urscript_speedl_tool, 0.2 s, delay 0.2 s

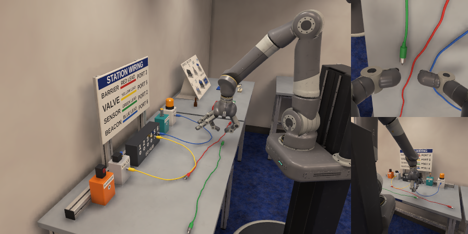R 244 619 1287, -3 99 13, -96 -6 26, 22, tips 0 -24 158, 30 123 159, 0 21 160, -30 124 157. Base. Camera 699, 0 39 92, 100 -1 0

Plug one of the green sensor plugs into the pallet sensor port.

speedl(in_tool([0.005, -0.005, 0.046, 0.00, 0.00, 0.00]), a=5)
rq_move(218)
set_thumb([0.000, 0.000, 0.000])
set_index([0.000, 0.000, 0.000])
set_middle([0.000, 0.000, 0.000])
set_ring([0.000, 0.000, 0.000])
set_base([0.000, 0.000, 0.00])
